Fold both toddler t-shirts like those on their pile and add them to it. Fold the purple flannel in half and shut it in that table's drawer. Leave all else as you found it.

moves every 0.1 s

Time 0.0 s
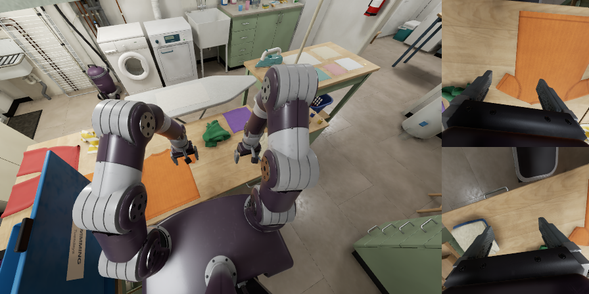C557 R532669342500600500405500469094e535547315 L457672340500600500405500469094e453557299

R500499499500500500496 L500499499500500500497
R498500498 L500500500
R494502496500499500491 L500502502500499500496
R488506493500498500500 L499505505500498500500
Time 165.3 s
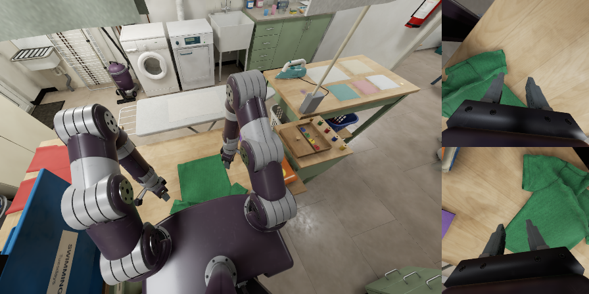C557 R512686343502600494457495410044e517560331 L429691299504600491416508554046e428564301

R500499501502503500505
L500500499
R501500499500500500497
hold
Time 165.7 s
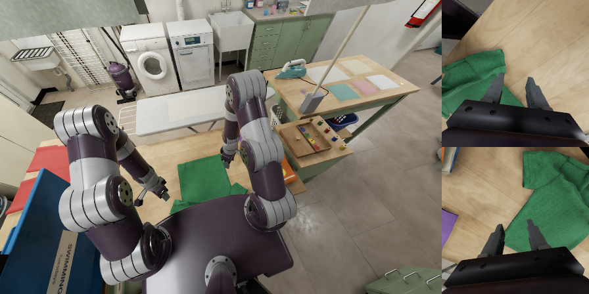C557 R512686343502600495454496411046e517560331 L429691299503600491416507553046e428564301

hold
R500499499
hold
hold
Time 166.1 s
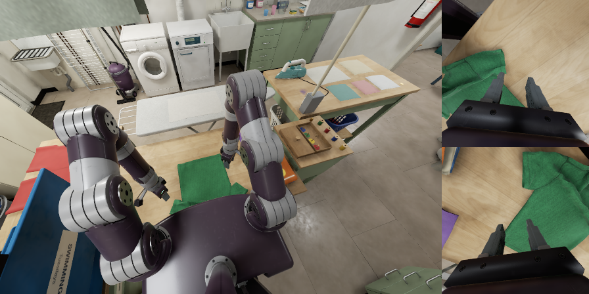C557 R512685343502600495454496411046e517560331 L429691299503600491416507553046e428564301

B499500500
B491497500
B478493500
B468489501
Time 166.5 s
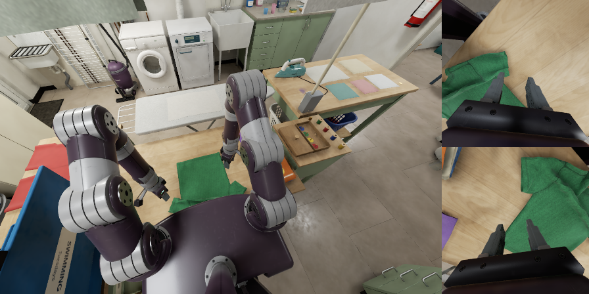C558 R513686342502600495454496411046e517560330 L430691297503600491416507553046e429563300

B469490501
B480493501
hold
hold
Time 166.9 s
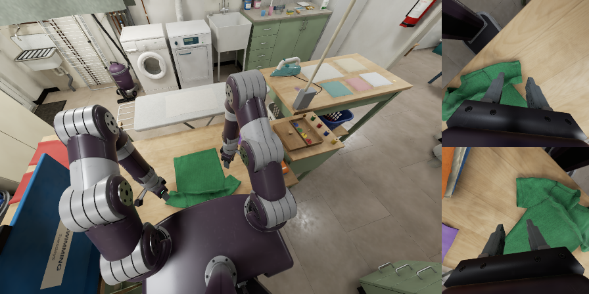C557 R511685345501600496454497411046e515560333 L428690300502600492416506553046e427564303

hold
hold
hold
hold
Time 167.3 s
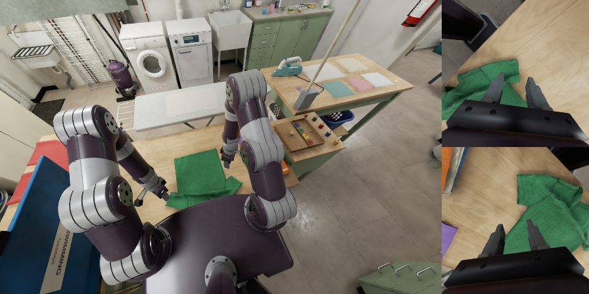C557 R512685343502600495454497411046e517560332 L429690299503600491416507553046e428564301

hold
hold
hold
hold
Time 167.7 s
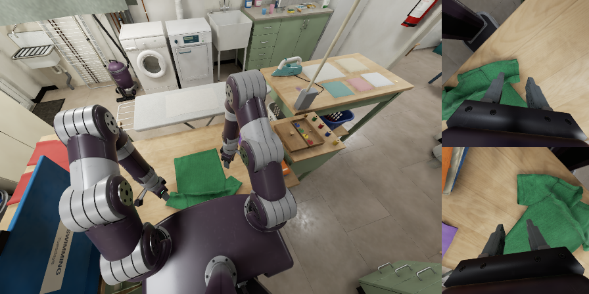C557 R512686343502600495454496411046e517560331 L429691299503600491416507553046e429564301

R497500500500504501506 L504500498499495500504
R493501502500509502511 L509501498499490499508
R487503506500511502500 L516503497498489498500
R481505508501511502506 L523503496498489498504
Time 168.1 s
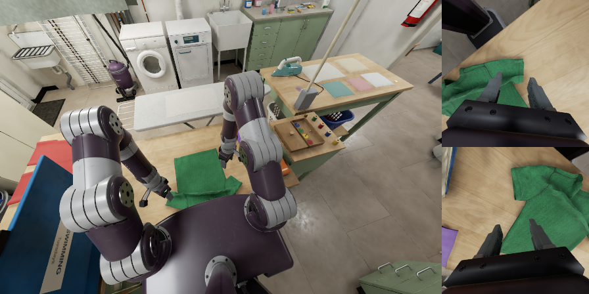C557 R508687345499600495444495417063e516561332 L434692298505599489410509542059e430565302

R475507510501511502500 L529504496498488499500
R471508511500511502506 L534505496498488498504
R468508512500511502500 L537506496498488498500
R467509512500511502505 L538507495498488498504
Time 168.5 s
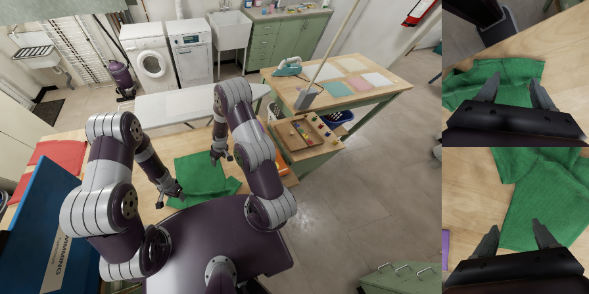C557 R496690350496600495431494427074e509566333 L448694297509599488404512525067e441567302

R467509512501511502500 L538507495498488498500
R469509511501510503506 L537507496498489497504
R472509508501510503500 L533507497499489497500
R474509505501511502503 L530507497499488498500
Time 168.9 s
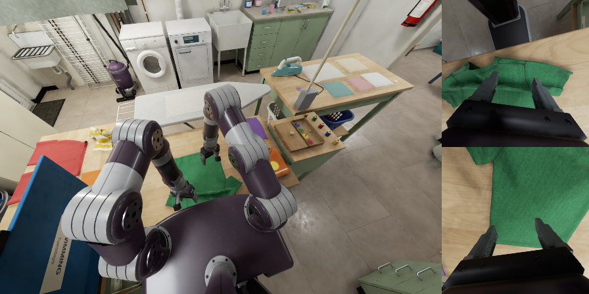C557 R483695354493600497421493439083e502572333 L462698296513598487401514508071e453571300

R477508503501510501500 L526505498498489500500
R479507502501509499500 L525505498497490502503
R480508501500509498500 L524506499497491503500
R480508500500509498505 L524506499498491503500
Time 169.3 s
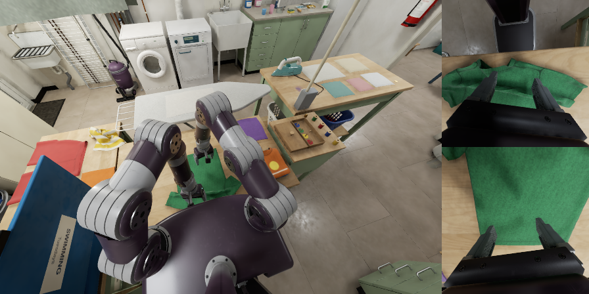C557 R474699355495600498413495450088e495577332 L472701296511598485401510493074e463574302

R480508500501508498500 L524506499498490503500
R483507499501508498500 L521505500498491503500
R489505499 L513503500498495502500
L505501500500498501504
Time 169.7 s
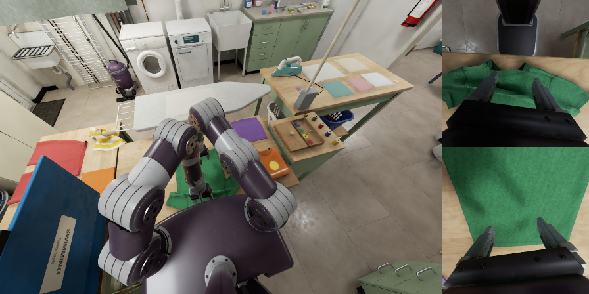C557 R468701355497600499409497458088e490582331 L479703296509598483402506483074e473576304

Le497500496
R497501499500502500503 L503500500500498500500e500501496
R492505499501505499500 L509503499498495502500e508505500
R491506499501506499500 L511505499498494503500e512506502
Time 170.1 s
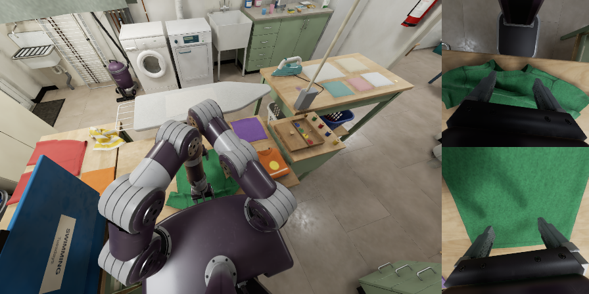C557 R466703355498600500407498462091e489583330 L482703296508598482402504478078e475577303

Re496503499 Le505504498
R499500499500501500500e499502500 L502500500500499500500e497502493
R500499499e500501500 L500499499500500499503e493501490
Re500500500 Le493501489
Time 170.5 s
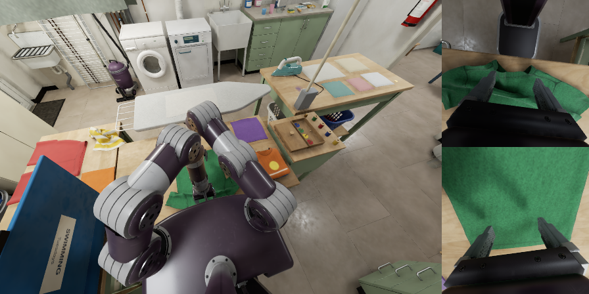C557 R465703355498600500407498464091e488584330 L483704296508598482403503476080e475578301

R499501499500502499503 L501501499500498501500
R497505500500505499500 L503504499499494503500e505505501
R497509500500506499500e498507500 L504507500498494503500e506509503
R499511499 L503509500e504511504
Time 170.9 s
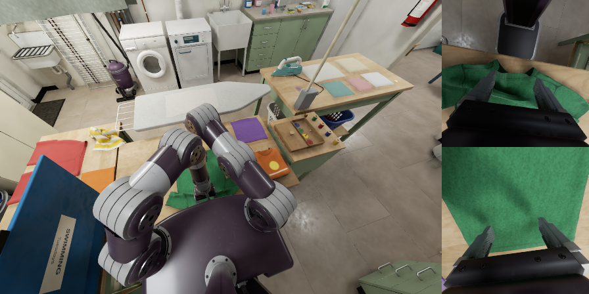C557 R464706355500600500405500470094e487587330 L484706296506598480405500470081e476580300

R499513498e498506500 L501511500500499500500e501511503
R500514498 L500512499500499500503
R500512499 L500510499500500500503
R500509499 L500508499500500500496
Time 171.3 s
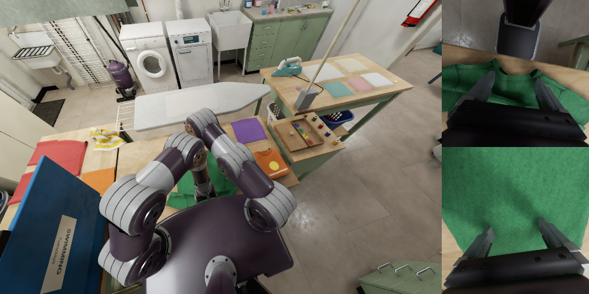C557 R464712354500600499405500470094e486592331 L484712296506598480405499470078e477586301

R500504500501500500500 L500505499
L500502499501500500500
hold
hold
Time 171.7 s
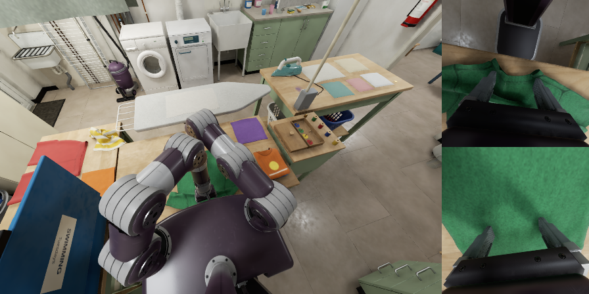C557 R464713355500600500405500470094e485593331 L484712297506598481405500470078e477587301

hold
hold
R500500500 L500500499500500500505
R500501501 L500500499500500500504
R499501504
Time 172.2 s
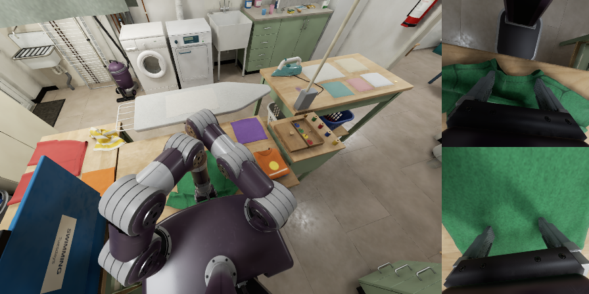C557 R464713355500600500405500470094e485593332 L484712297506598481405500470082e477587301

R498500506
R498500507
R498500508 L500500499500500500504
R498500509
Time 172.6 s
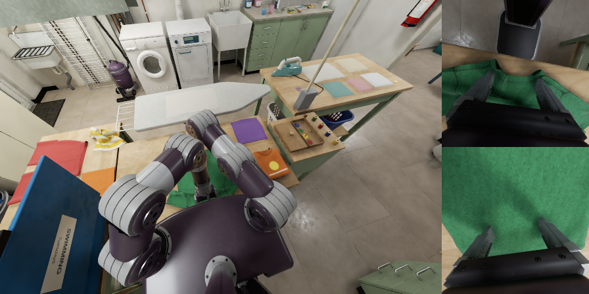C557 R463713358500600500405500470094e486595332 L484712297506598481405500469086e477587301

R497500509
R497500508
R497500507 L500500499499500500504
R498500505
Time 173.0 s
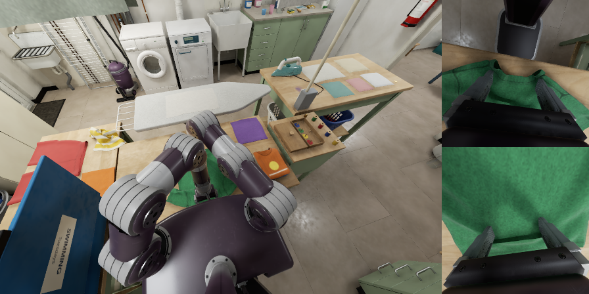C557 R462713361500600500405500470094e486596333 L484712297506598480405500469090e477587301

R498500504
hold
hold
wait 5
R500498501
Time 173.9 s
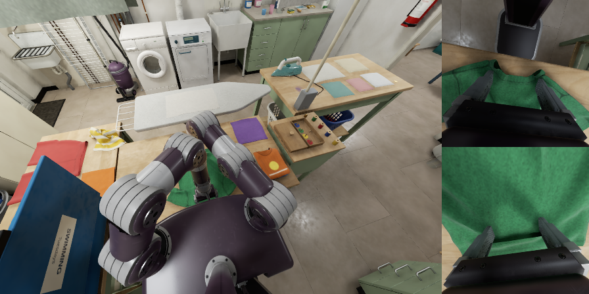C557 R462713362500600500405500470094e486597333 L484712297506598480405500469090e477587301

R500495501501500500500
R499492500502500501500
R499489500502500501500
R500488500502500500500
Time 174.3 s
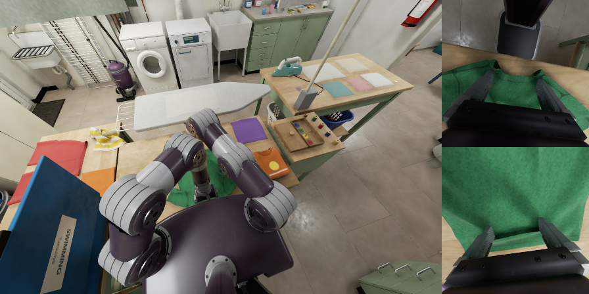C557 R462710362499600502405500470094e487594333 L484712297506598480405500469090e477587301

R500487501502500500500
R499488504502500501500
R498489508502500501500
R496490512502500500500
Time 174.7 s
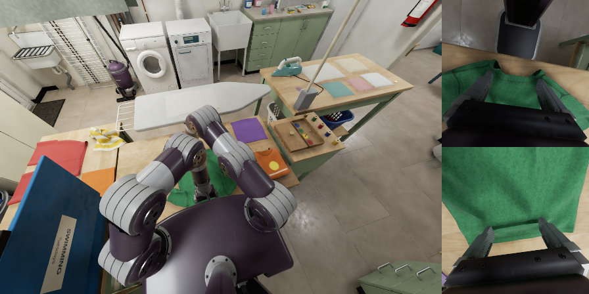C557 R461705365498600505405500470094e488590332 L484712297506598480405500469090e477587301

R495490515502500500500
R496492513503500501500
R497494510
R498496505
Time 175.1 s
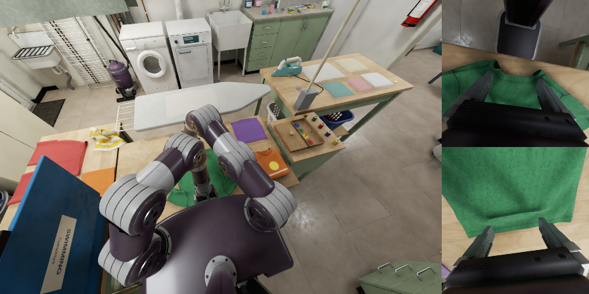C557 R459702370497600508405500470094e488590333 L484712297506598480405500469090e477587301

R500498502501500500500
hold
R500499499
hold
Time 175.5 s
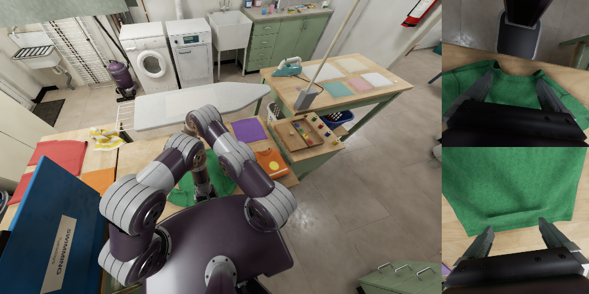C557 R459702370497600508405500470094e488590333 L484712297506598480405500469090e477587301

R499501502499500500500
R499504504498500499500
R498507508498500499500
R497509510498500500500
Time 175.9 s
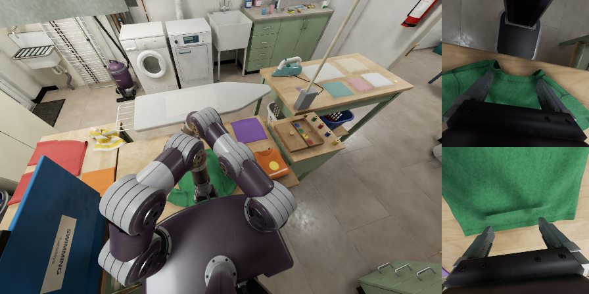C557 R459704373499600506405500470094e488594334 L484712297506598480405500469090e477587301

R497510509498500500500
R497510507498500499500
R498510504
R500510502499500500500
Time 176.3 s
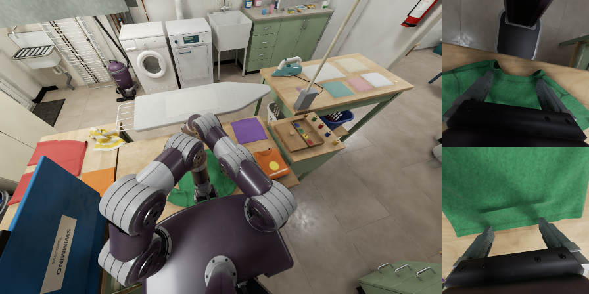C557 R458709376500600503405501470094e488602335 L484712297506598480405500469090e477587301

R501510500499500500500
R500509500499500500500
R500507500499500500500
R500504500499500500500
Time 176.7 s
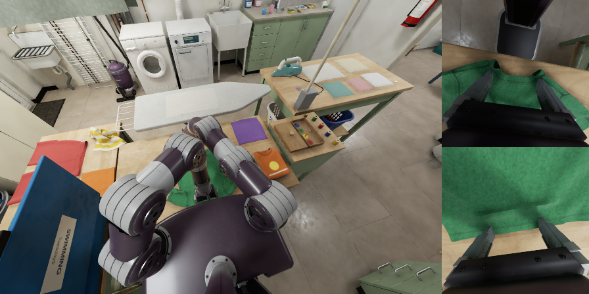C557 R458713376500600501405500470094e488607336 L484712297506598480405500469090e477587301

R499501501
R499501503
R499501504
R499500505
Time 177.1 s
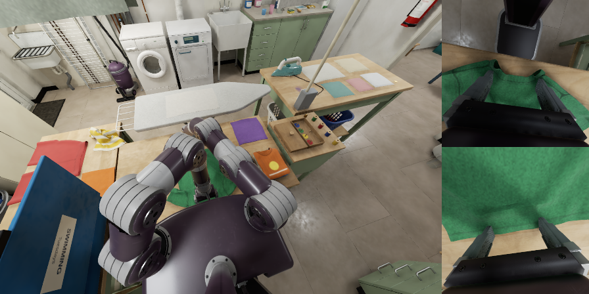C557 R457713378500600500405500470094e489609337 L484712297506598480405500469090e477587301

R499500506501500500500
R499501506
R498500504
R499500503501500500500
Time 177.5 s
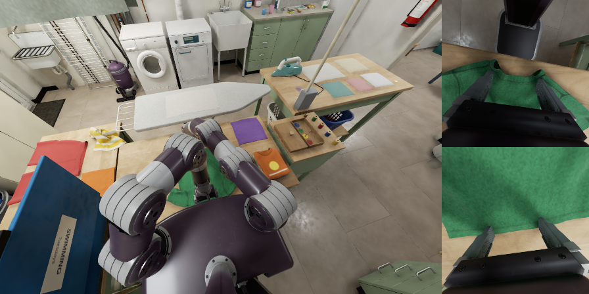C557 R456713380500600501405500470094e489611337 L484712297506598480405500469090e477587301

R499497502502500501500
R499494501
R498490500502500500500
R498487499502500500500
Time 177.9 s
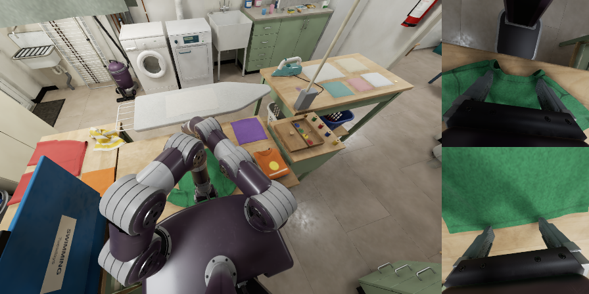C557 R456710380499600503405500470094e489609336 L484712297506598480405500469090e477587301

R498487499
R499490499501500500500
R500494500501500500500
hold
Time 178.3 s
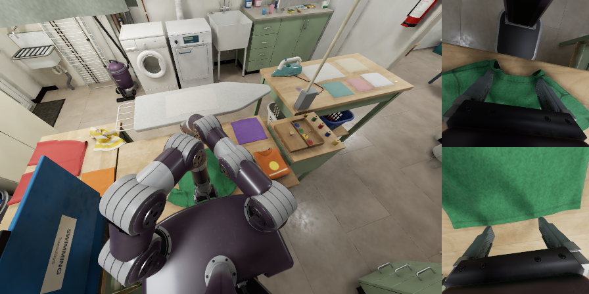C557 R456707380499600505405500470094e489604336 L484712297506598480405500469090e477587301

hold
R500499499
R500499499500500500495 L500500498500500500497
R499498499501500501500 L500498499
R498496499502500501495 L500495499
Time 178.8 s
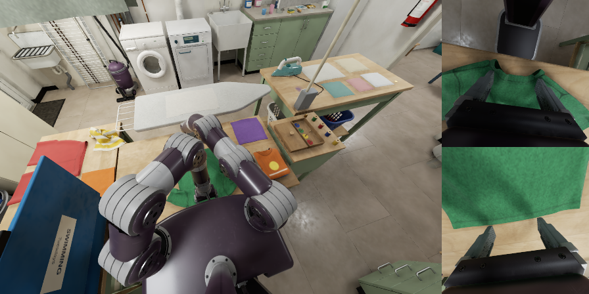C557 R455707380498600506405500470084e489604336 L484712297506598480405500469087e477587301

R498493498 L499492499
R497492497501500500495 L499488499500500500497
R496492497502500500500 L499487499
R495493496502500501496 L498487500501501500496
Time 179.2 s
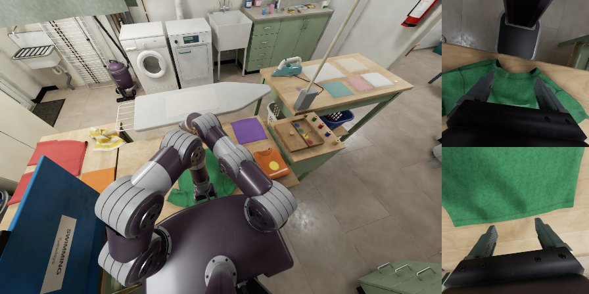C557 R454704380498600508405500470075e488601335 L483707297506598480405500469080e476582300

R494494496 L494488500502503500500
R492495495501500501496 L488488500503505500495
R491495494502500502500 L480488502503507500500
R490496493502500502496 L473488503503507501495
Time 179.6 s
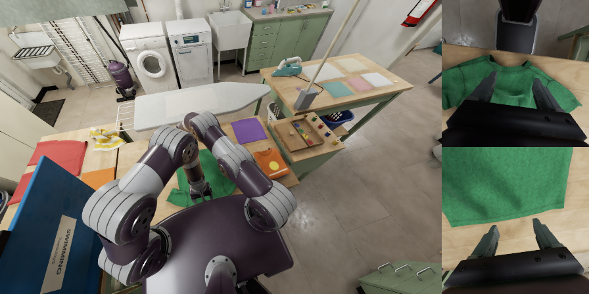C557 R450702378495599510405499470067e487598333 L477702298505599484403502477070e472577299

R488497492501500502500 L466488504503507501500
R487497491501500502496 L463488504504507500495
R487497492502500502500 L461490503504507500500
R486497491502500502496 L460491503504507501495
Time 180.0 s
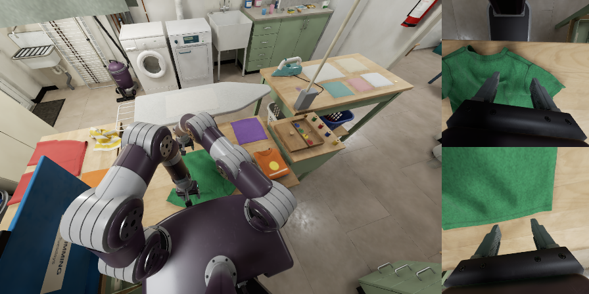C557 R445701375493599512405497470059e484597331 L462698299505599489401503487060e459572297

R487497491501500502500 L462494502503508502500
R488498492501500502500 L467496502503508502497
R488499492501500502500 L471499503503507501500
R488500490501500501495 L472501502503506501500
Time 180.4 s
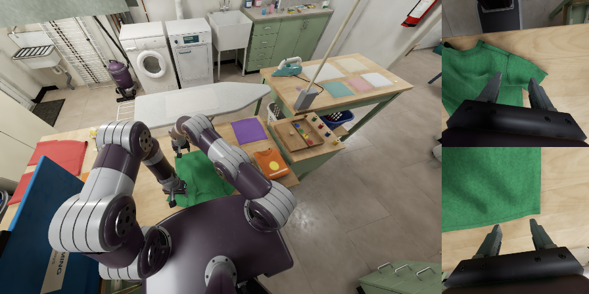C557 R440701371490599514405495470054e482596328 L448696301503600493400503498057e448569297

R487500490501500501500 L473503502503506502500
R486501490501500501497 L473504502502506502495
R486501491 L475505502502506501500
R487501491500500501497 L477506501503506501497
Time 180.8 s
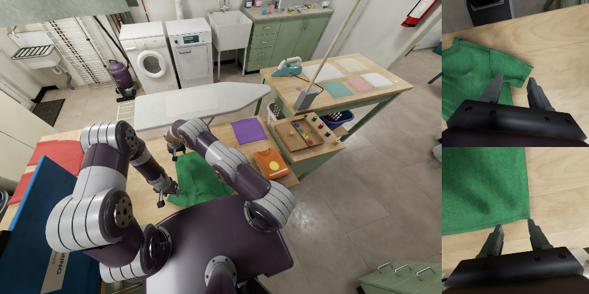C557 R434702367490598515405495470048e479598325 L437698302502600496400502507049e438571297

R488500491501500501500 L479505500503506501500
R490500492501500501497 L483505500502506501497
R493500493501500501500 L488504500502507502500
R496500496 L493503500503506502500
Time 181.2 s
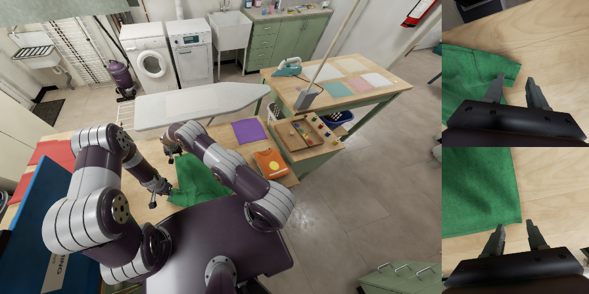C557 R430702365489598516405494470045e477599323 L430700303500600499401500516046e432573296

R499500499500500501500 L497501499502504501500
R500499499
L501499499500500500500
hold
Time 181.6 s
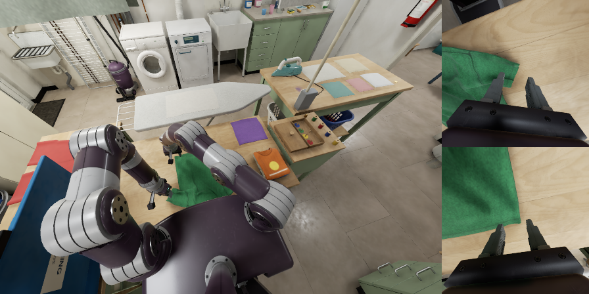C557 R429702364488598516405493470045e476599323 L429700303500600500402500518046e432573296

hold
hold
hold
R502499499 L502499499
R503499499 L503499499
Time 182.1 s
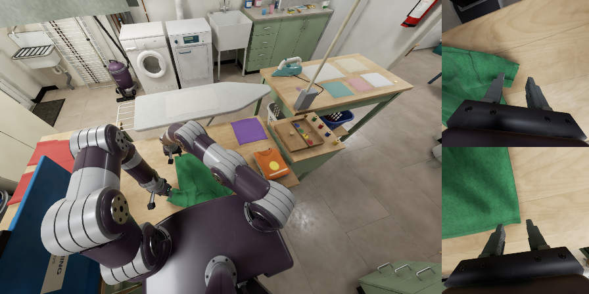C557 R429702364488598516405493470045e477599323 L429700303500600500402500518046e432573296

hold
hold
hold
R501501499499500498500 L501502499500502500500
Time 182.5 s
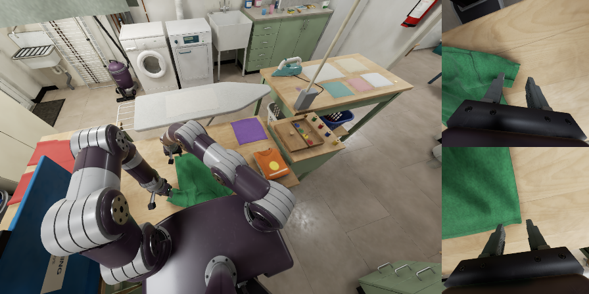C557 R430702364488598516405493470045e477599323 L429700303500600500402500518046e432573296

R501503498497500496500 L502505499500503500500
R501505496496500496500 L503509498500504500500
R500507496495500496500 L503512499500504500500
R501509497495499496500 L503513498500504500500
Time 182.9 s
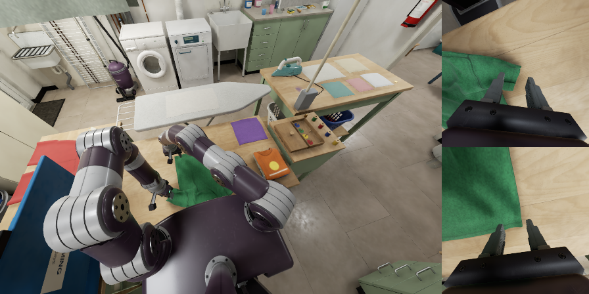C557 R429705363494599511405497470045e476605323 L430704302500600500403500523046e432577297

R501510497496499496500 L503513499501503500500
R501510498497500497500 L502512499501502500500
R501510498498500498500e500513500 L501512499e496512513
R502511499498500499500 L501511499
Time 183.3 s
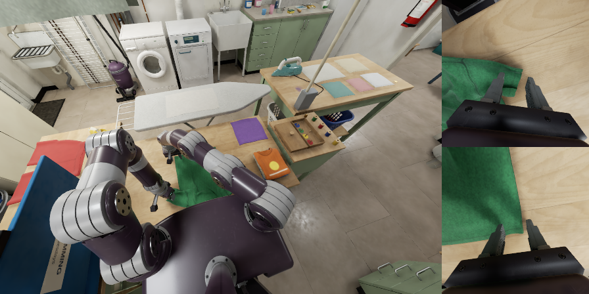C557 R430708363498600506405500470045e476612323 L430708302500600500404500526046e431581301

R501511500497500499500 L501511499
R500507500 L501507500
R502507498498500500500 L501506499
hold
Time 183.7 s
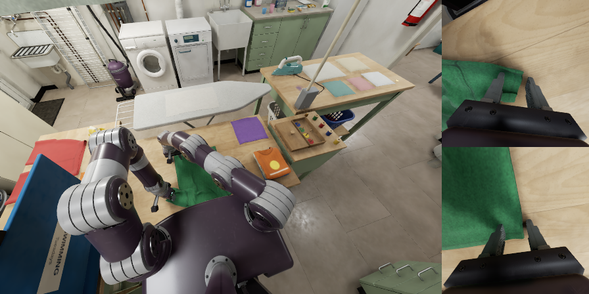C557 R429711363500600502405500470046e476618323 L431711302500600500404500526046e430583303

hold
hold
R502502500500500500494 L501501499500500501494
R503502500500500500487 L502501499500500501487
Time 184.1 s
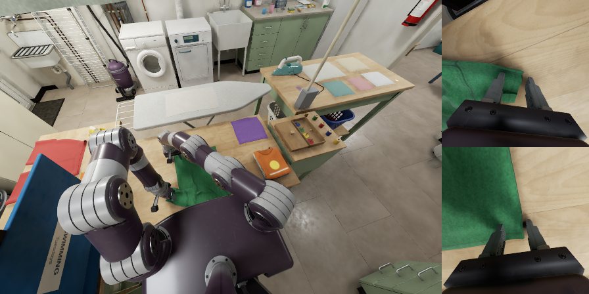C557 R429711363500600502405500470039e476619324 L430711302500600500404500526040e430583303

hold
R503502500500500500494 L502501499500500500493
R504502500 L503501499
R504502500500500501493 L503501499500500500494
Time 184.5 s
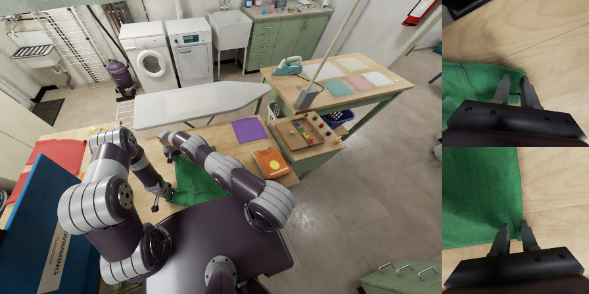C557 R430711363500600502405501469026e477619324 L431711302500600500404500526026e431583303

L503501499
R504502500500500500494 L503501499500500501493
hold
R504502500500500500495 L503501499500500500496
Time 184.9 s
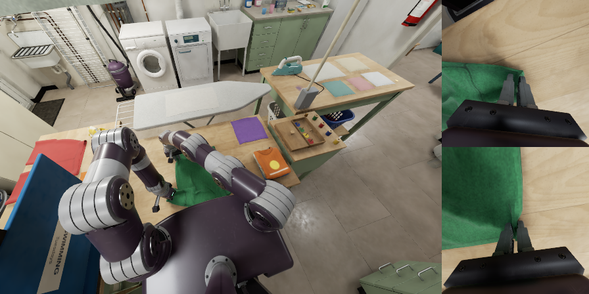C557 R431711364500600502405500469013e477617325 L432711302500600500404500526012e432583303

hold
R504502499 L503501499500500500495
R504502499
R504502500 L503501498
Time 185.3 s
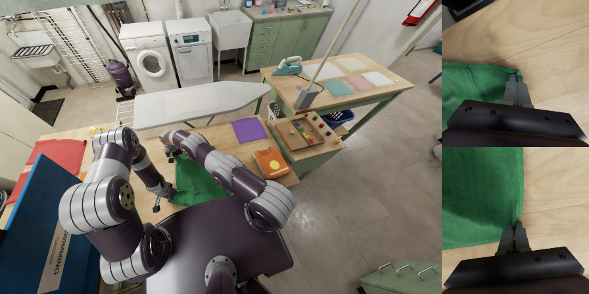C557 R431711364499600502405500469008e477616325 L432711302500600500404500527004e432583303

hold
hold
hold
R503497500 L504492499500498500500
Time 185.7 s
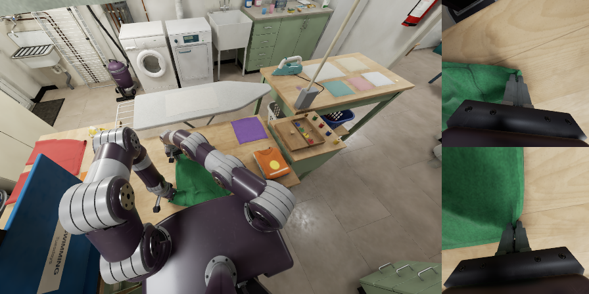C557 R432710364499600502405500469008e477616325 L433710302500600500404500526004e432583303

R503493500501500501500 L506482499500497500500
R503488501502500502495 L509473500500497500500
R504486501502500503500 L510469500500496500500
R504487501502500503500 L511471501500494500500
